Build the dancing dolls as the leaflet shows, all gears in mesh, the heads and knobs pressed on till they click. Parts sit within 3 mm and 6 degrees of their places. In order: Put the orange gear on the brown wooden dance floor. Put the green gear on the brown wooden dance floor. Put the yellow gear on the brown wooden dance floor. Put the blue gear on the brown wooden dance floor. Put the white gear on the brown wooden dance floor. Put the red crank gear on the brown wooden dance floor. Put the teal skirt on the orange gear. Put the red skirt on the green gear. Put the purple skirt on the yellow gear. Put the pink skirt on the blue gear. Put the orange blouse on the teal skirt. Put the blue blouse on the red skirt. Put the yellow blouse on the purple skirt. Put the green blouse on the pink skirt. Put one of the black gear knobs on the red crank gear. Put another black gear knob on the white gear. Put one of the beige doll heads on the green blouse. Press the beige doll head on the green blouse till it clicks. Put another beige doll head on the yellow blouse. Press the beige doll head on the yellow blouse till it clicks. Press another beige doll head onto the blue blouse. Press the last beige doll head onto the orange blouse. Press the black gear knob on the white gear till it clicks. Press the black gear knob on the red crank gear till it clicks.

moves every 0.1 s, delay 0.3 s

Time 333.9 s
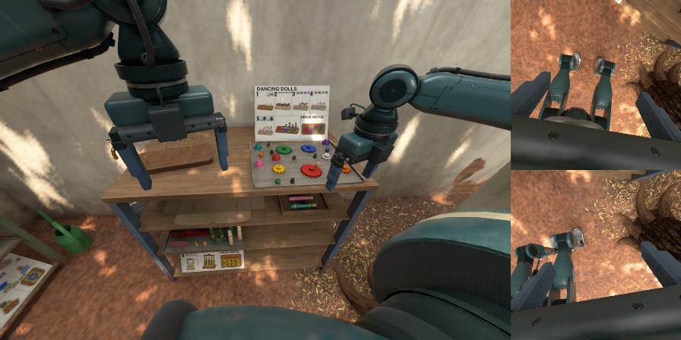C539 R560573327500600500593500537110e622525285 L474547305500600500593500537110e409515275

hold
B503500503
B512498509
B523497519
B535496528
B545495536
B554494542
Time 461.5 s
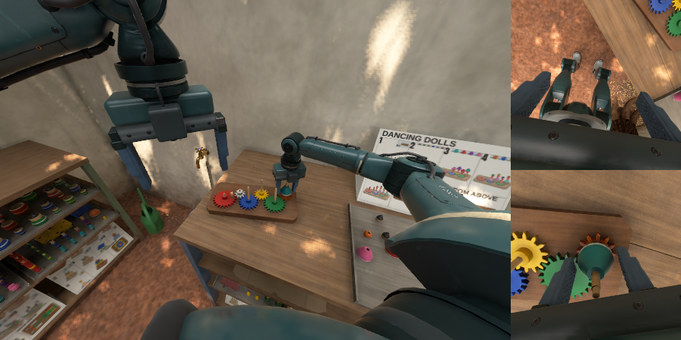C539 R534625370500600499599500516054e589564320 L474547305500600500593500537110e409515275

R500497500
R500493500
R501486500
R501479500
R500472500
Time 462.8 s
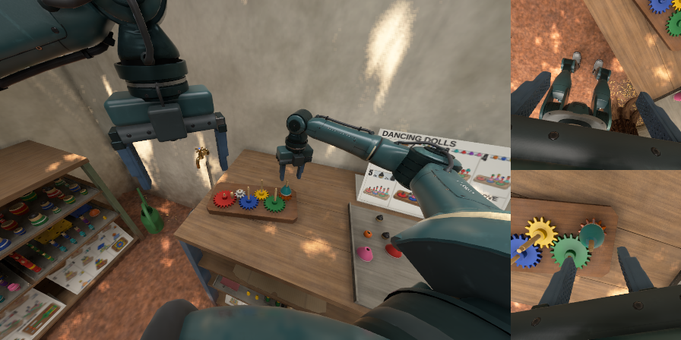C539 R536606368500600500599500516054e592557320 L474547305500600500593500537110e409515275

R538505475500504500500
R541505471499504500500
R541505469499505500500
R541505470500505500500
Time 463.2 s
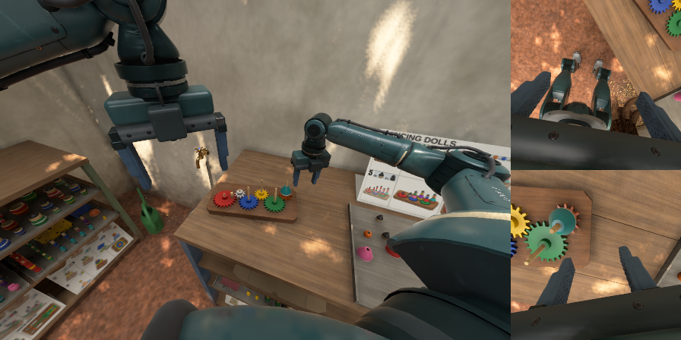C539 R551607358500600501599500512058e607554308 L474547305500600500593500537110e409515275

R542505471500505500500
R542505470499506500503
R541506469499506500500
R540507469500505500500e515474458
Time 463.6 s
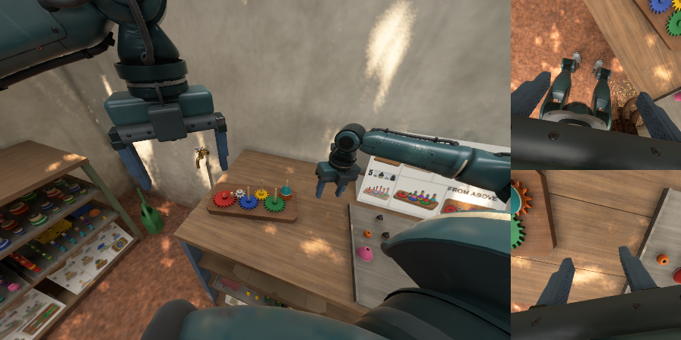C539 R566609347500600501600500506058e618548296 L474547305500600500593500537110e409515275

R539507471500505500496
R539506471499505500500
R539505471499504500500
R539506473500503500500
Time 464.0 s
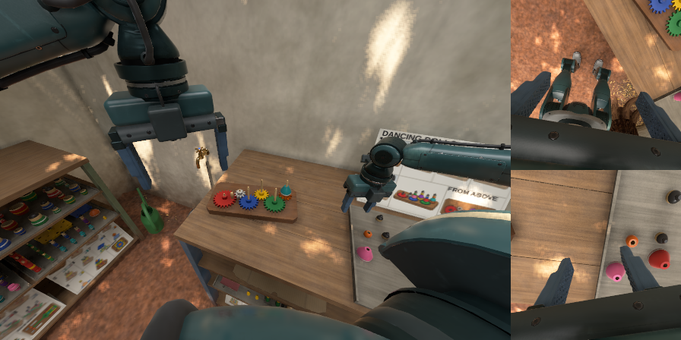C539 R586612332500600500600500496057e627534273 L474547305500600500593500537110e409515275

R537506476500503500500
R532508479
R526511482500501500504
R519518486e500499492
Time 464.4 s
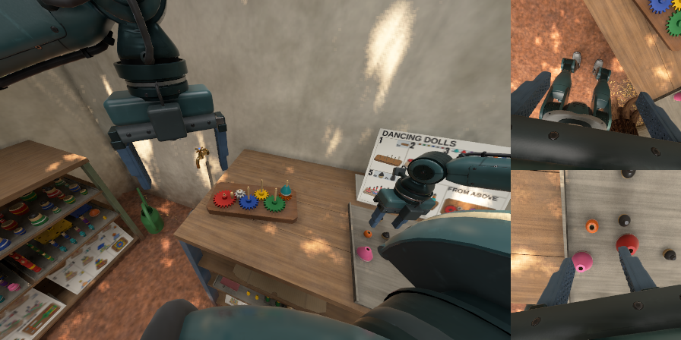C539 R602614320500600500600500491057e627524259 L474547305500600500593500537110e409515275

R513523491
R506526496500500499497
R503526499
R501523500
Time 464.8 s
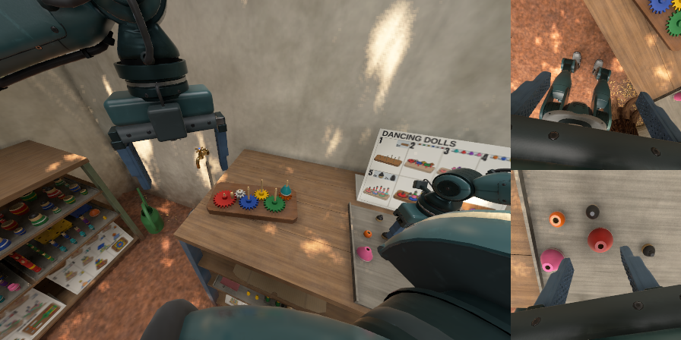C539 R611621314499600500599501490061e627523255 L474547305500600500593500537110e409515275

R501519501500500500500
R500516501
R500514500
R500510500
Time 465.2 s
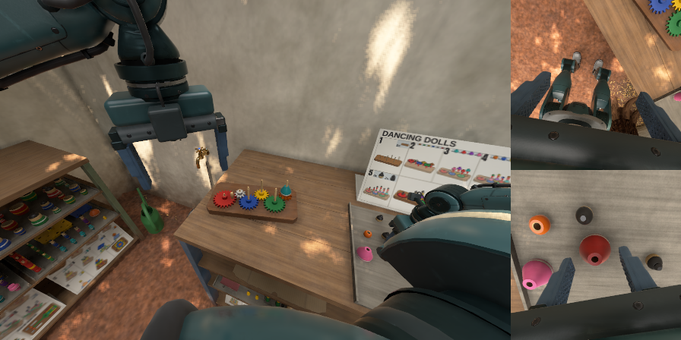C539 R612631314500600500600500490058e628526260 L474547305500600500593500537110e409515275

R499507501
R499504501
hold
hold
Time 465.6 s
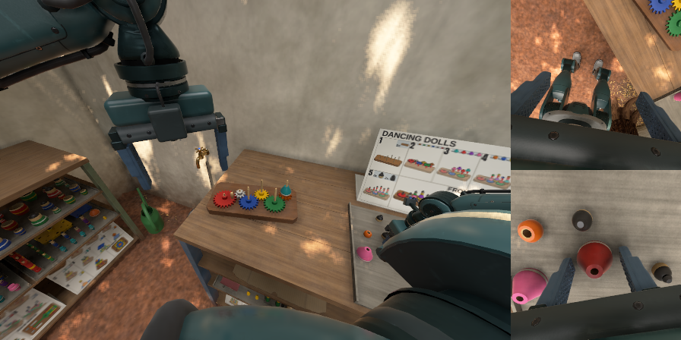C539 R611636314500600500599500490058e628527263 L474547305500600500593500537110e409515275

R500500500500500500492
hold
hold
R500500500500500500492
hold
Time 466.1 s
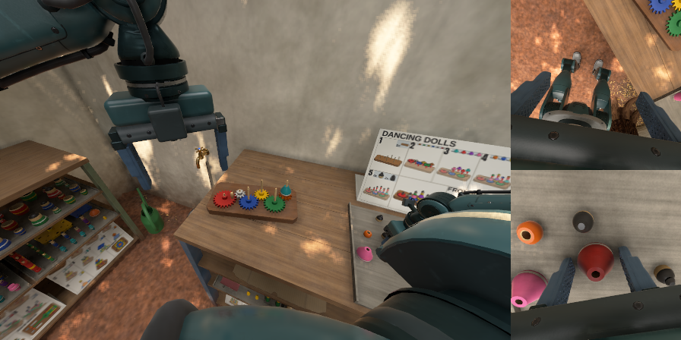C539 R611637314500600500600500490050e628528264 L474547305500600500593500537110e409515275

R500499500500500500492
hold
hold
hold
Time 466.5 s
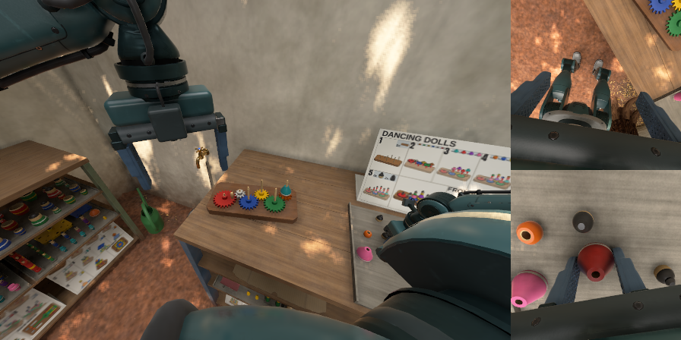C539 R611637314500600500600500490043e628528264 L474547305500600500593500537110e409515275

hold
R500497500
R499493500
R499486499
R500480499
R500471500e500493482
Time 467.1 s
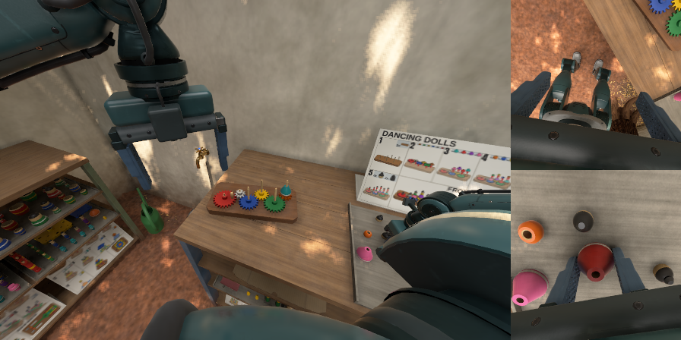C539 R611636314500600500599500490043e628528264 L474547305500600500593500537110e409515275

R499465502500499500500
R497464503
R491466504
R483472507499499500500
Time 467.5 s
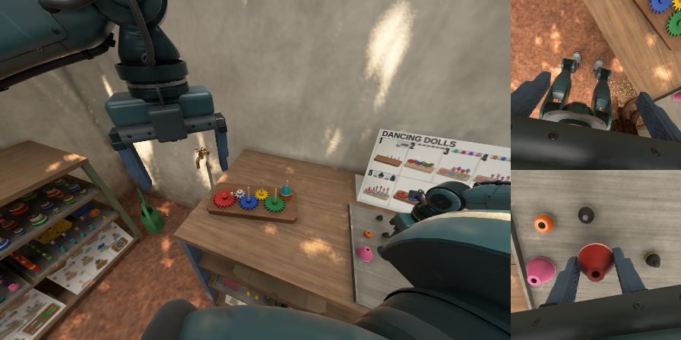C539 R611626314500600500600500490043e628525258 L474548305500600500593500537110e409515275

R474479511
R466487516500499501500
R462491519500499501500
R459492520500499500500
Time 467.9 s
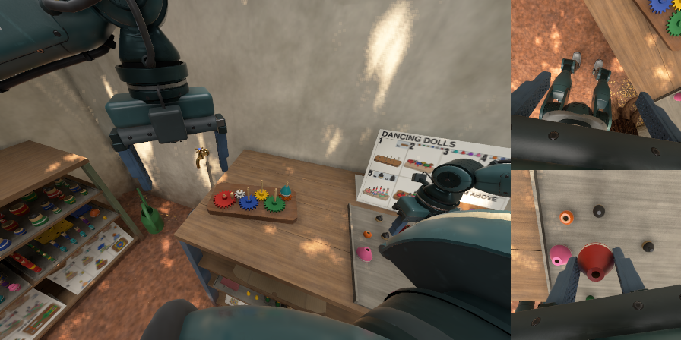C539 R604611317500600500600500492043e627522255 L474548305500600500593500537110e409515275

R458493519500499500500
R456494520500498500500
R455495522
R454496523
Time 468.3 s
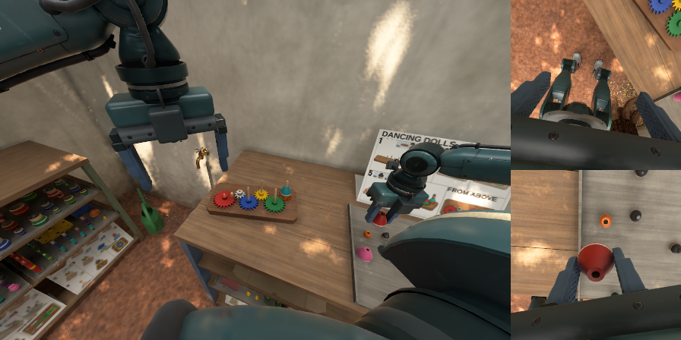C539 R589608325500600500600500493043e628527263 L474548305500600500593500537110e409515275

R454496523500499500500
R455495523500498500500
R455495523
R457496522501499501500
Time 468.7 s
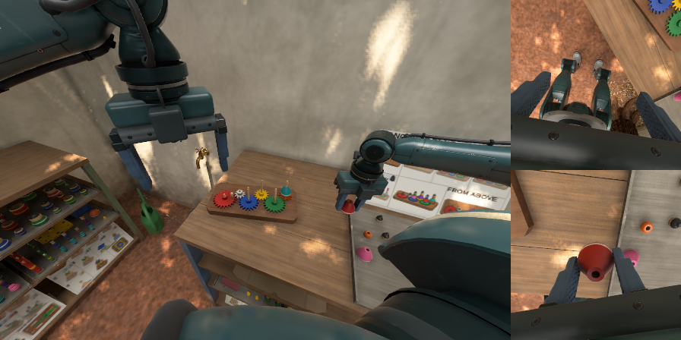C539 R570606334500600499600500495043e625538281 L474548305500600500593500537110e409515275

R457495522501499501500
R458494522500499500500e466516536
R458494522500499500500
R460494520
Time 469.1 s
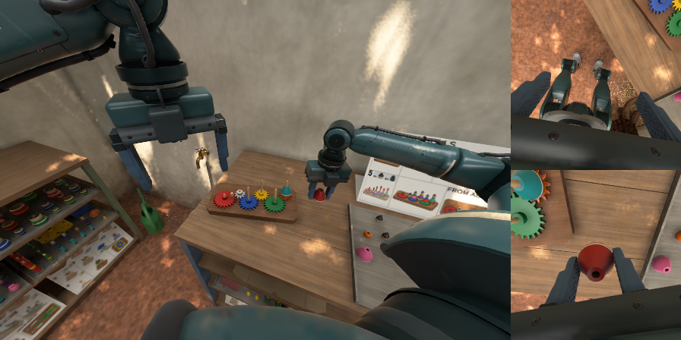C539 R549603345500600500600500497043e611553304 L474548305500600500593500537110e409515275

R464495517501499500500
R468496515
R472499512
R478504510
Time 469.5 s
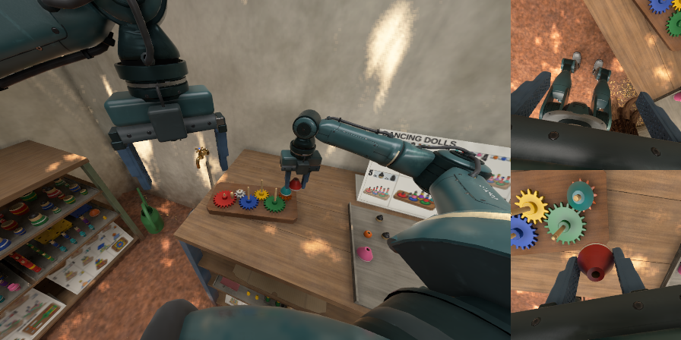C539 R532600354500600499600500498043e596557317 L474547305500600500593500537110e409515275

R485508508
R492511505
R497512502
R499512501
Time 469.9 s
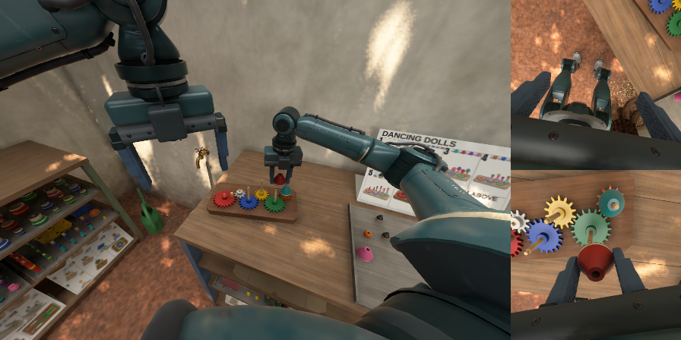C539 R523601358500600500600500498043e588559322 L474547305500600500593500537110e409515275

R500511500
R500508500
R501506500
hold
